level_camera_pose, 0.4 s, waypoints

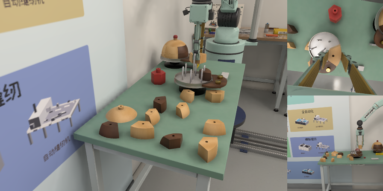R 270 333 1190, 0 100 0, 41 0 91, 52. Base. Camera 512, -1 43 90, 100 2 0
R567583548500600500541500591052 B500500500

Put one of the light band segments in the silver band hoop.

R567587548500600500541500591043
